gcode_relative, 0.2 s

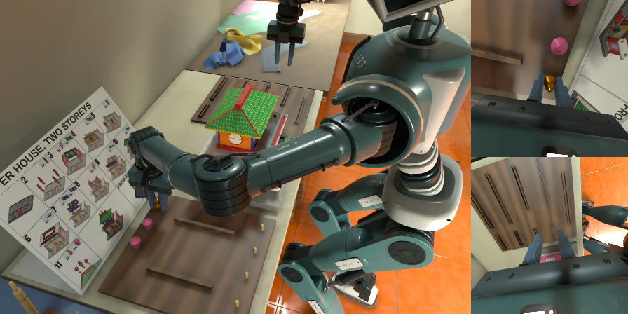R 402 -189 200, 0 0 -100, -98 -20 0, 30. L 488 386 20, 0 0 -100, 98 20 0, 22. Base. Camera -12 853 749, 38 -66 -65, -87 -49 0

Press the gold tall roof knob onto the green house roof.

T2 G91 G1 X0.0 Y0.0 Z3.5 A0.0 B0.0 C0.0 S0.0
